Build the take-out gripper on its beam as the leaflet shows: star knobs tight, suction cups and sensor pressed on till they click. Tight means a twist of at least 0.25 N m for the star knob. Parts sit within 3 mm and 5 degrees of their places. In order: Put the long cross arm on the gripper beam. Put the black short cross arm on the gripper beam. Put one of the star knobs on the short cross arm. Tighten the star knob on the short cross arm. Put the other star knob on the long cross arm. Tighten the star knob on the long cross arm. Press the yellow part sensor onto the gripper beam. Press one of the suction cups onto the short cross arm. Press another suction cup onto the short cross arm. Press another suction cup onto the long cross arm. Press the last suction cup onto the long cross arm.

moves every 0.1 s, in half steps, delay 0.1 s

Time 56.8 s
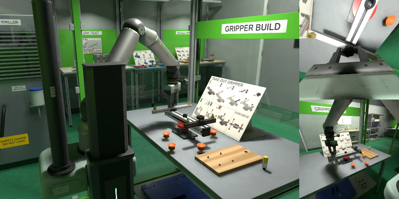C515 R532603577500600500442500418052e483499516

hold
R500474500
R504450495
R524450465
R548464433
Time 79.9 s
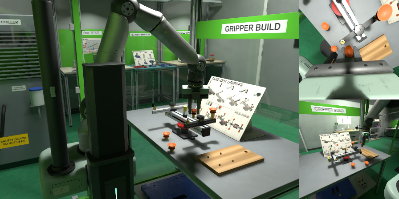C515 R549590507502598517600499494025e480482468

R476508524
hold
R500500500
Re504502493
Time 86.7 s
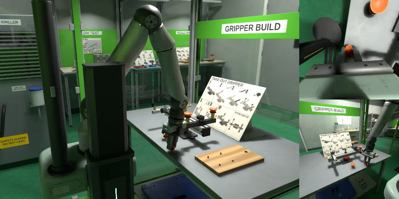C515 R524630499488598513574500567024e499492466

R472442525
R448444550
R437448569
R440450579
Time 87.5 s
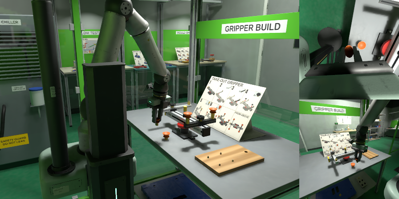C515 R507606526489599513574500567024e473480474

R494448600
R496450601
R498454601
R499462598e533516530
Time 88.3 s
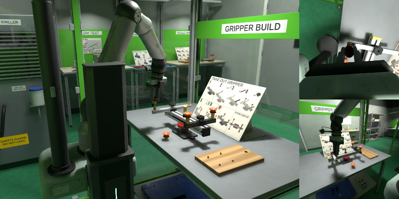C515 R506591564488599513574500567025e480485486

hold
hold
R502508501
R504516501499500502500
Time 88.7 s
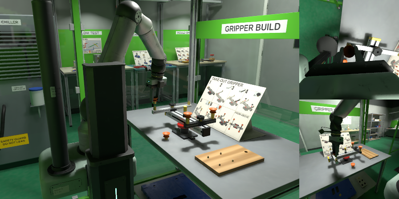C515 R506592565489598513574500567033e481485487

R504522501
R502522501
R498520501
R498520499
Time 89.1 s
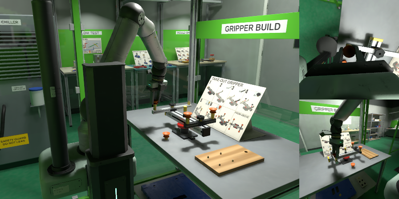C515 R506596565488598513574501567036e484487489

R500520500
R500526500
R500526500
R500526500500500500500
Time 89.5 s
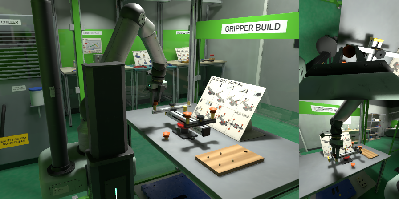C515 R506596565488598513574500567037e484487489

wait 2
R500518500
R500510500
R501502498
R501494498
R501492498
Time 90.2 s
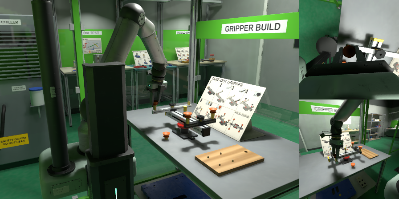C515 R506596565488598513574500567037e484487489

hold
hold
R501496498500500500519
R501500498
hold
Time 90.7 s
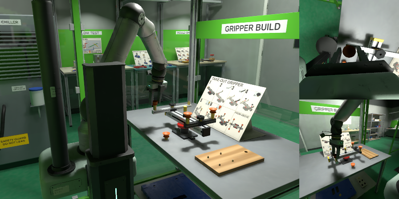C515 R506596565488598513574500567056e484487489

hold
hold
R502480499500502500500
R505460489498504499500
R515460461495508496500
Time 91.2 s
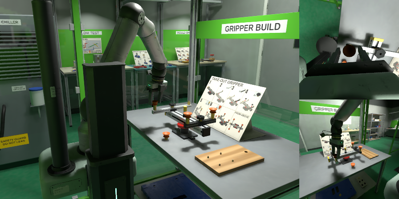C515 R506595565488598513575500566056e483486488

R529476435491514493500
R535512421490518493500
R536548419490518493500
R534570426491516493500
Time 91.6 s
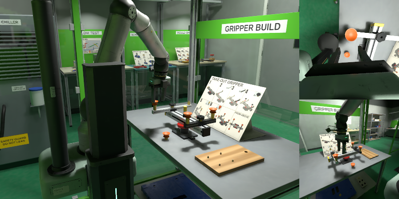C515 R512591552493599509581500559056e476482483

R527580435491514493500e534512504
R524586445491512495500
R522584452493510496500
R515570463495508496500
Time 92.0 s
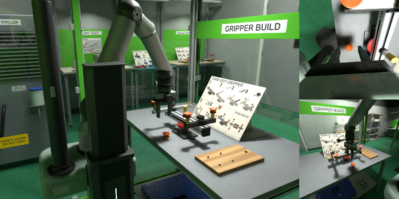C515 R518608537498600503587501549056e483485483

R509550476497506497500
R505526489
hold
hold
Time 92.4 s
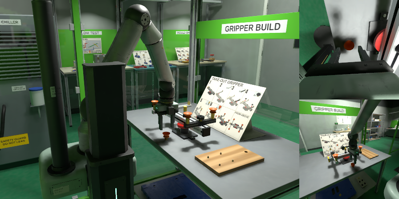C515 R521620531500600500589500545056e489489487

R500500500
R500504500
R498518499
R498532501
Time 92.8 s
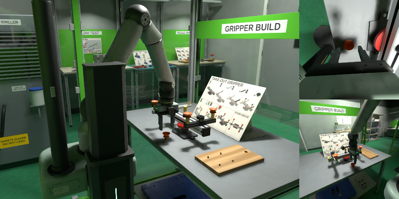C515 R521620531500600500589500545056e490489488

R499538502
R500536500
R500530500
R500522500
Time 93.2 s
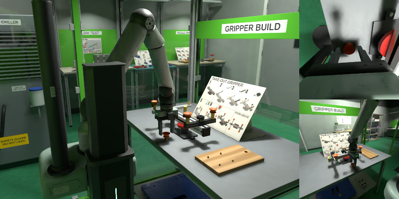C515 R520628531500600500589500545056e494492491

R500512500
hold
hold
R500500500500500500460
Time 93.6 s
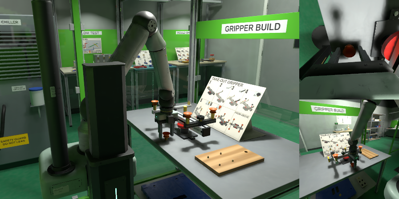C515 R520631531500600500589500545056e495494493

R500500500500500500460
R500500500500500500460
R500500500500500500490
R500502500500500500490
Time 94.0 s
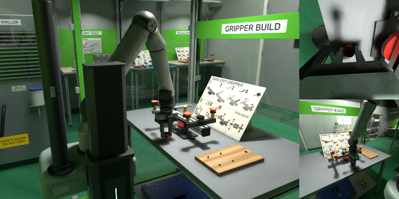C515 R520631531500600500589500545032e495494493

R500502500500500500490
R500502500500500500490
R500502500500500500490
R500502500500500500490
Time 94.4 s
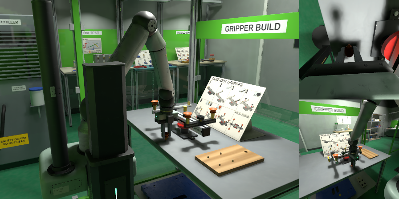C515 R520631531500600500589500545025e495494493

R500502500500500500490
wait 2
R504478507
R510454515
R520434533
R532424549
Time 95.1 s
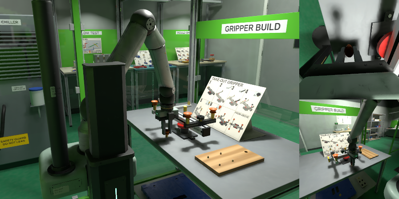C515 R521626533500600500589500545025e493492491

R537418559
R540418563
R543420568e504504507
R544426571e515512515
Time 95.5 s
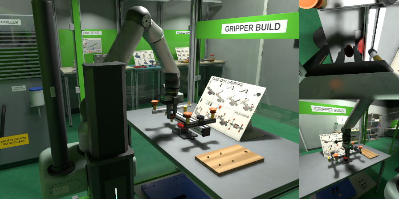C515 R529608545500600500589500545025e490490490

R549438576e524522526
R553450584e533532538
R558466589e540544551
R559480592e545556561
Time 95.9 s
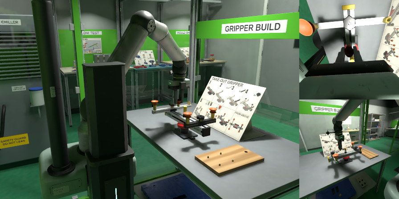C515 R542592565499600500589501545025e497497499

R558494594e545568567
R558502589e541576568
R548504574e531570559
R533506553e520554545
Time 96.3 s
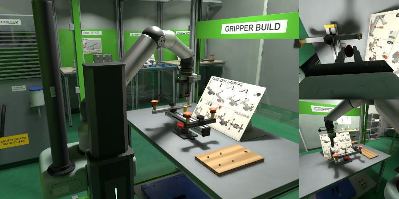C515 R553590583499600500589501545025e505509510

R517504528e510530524
hold
R500500500501500498490
R500500500501500498490
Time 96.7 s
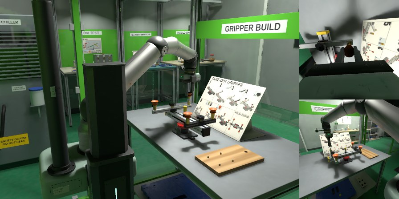C515 R558591590500600500589500545028e508517516

R500500500500500500490
R500500500500500500490
R500500500500500500490
R500500500500500500490
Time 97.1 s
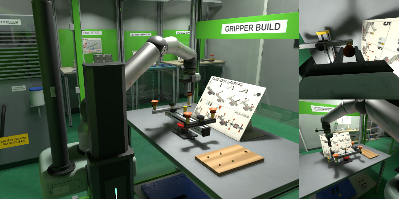C515 R558591590500600500589500545034e507517516

R500500500500500500490
R500500500500500500490
R500504500500500500490
R502510501498500499490
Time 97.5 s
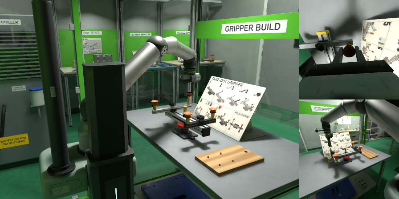C515 R558591590500600500589500545038e507517516

R502516501
R500520500
R501520498
R501518498
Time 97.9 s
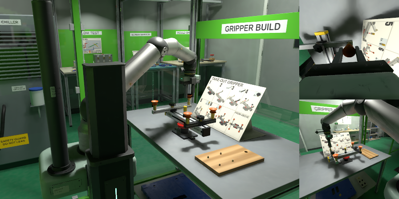C515 R558594590500600499589500545038e508518517

R500516500
R500516500
R500524500
R502532501
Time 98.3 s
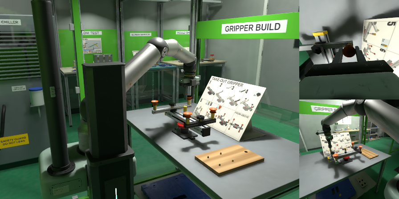C515 R558597590501600499589500545038e508518517

R502534501
hold
hold
hold
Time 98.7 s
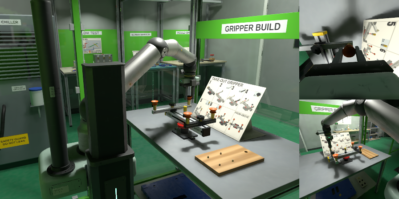C515 R558597590501600500589499545038e508519517

R500522500
R500512500
R500502500
R500492500
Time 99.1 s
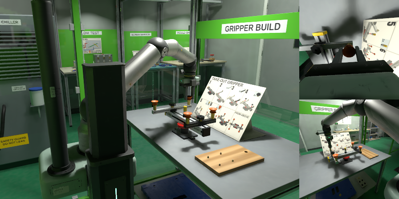C515 R558597590501600500589500545038e508519517

R500490500
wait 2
R500496500498500501518
R500500500
hold
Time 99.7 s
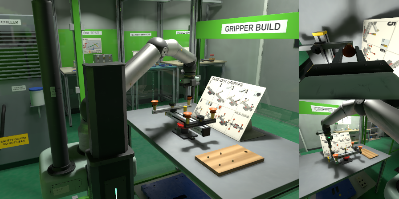C515 R558597590501600499589500545044e508519518

hold
R498502499500500500500
hold
hold
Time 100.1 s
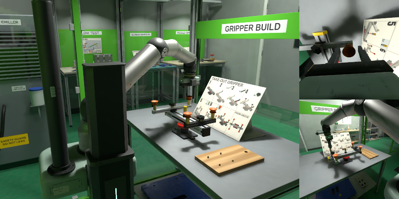C515 R558597590501600498589500545056e508519518

hold
R500480500
R500454500
R497430497
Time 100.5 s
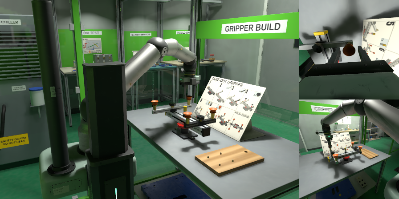C515 R558594590501600498589500545056e508518518

R492414491
R478410475
R465414461
R455426448
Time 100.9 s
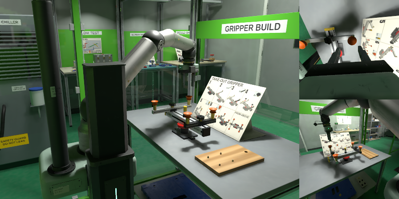C515 R554575586501600499589500545056e503511514

R448442441e458432436
R455458448
R467472462
R482488482
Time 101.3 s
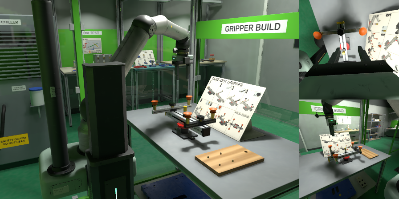C515 R544563575501600499589499545056e494497502

hold
hold
hold
hold
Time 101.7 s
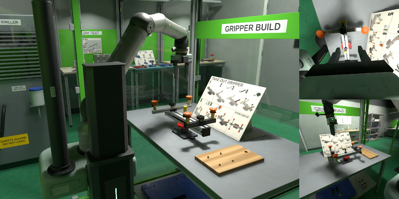C515 R543562573501600498589500545056e492494499

hold
hold
hold
hold
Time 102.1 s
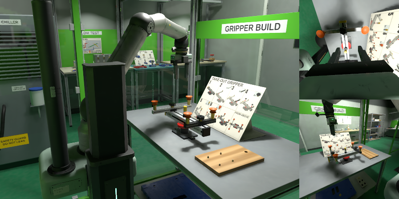C515 R543562573501600498589500545056e492495500

hold
hold
hold
hold
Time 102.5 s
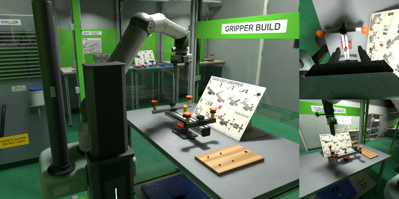C515 R543562573501600498589500545056e492495500

done
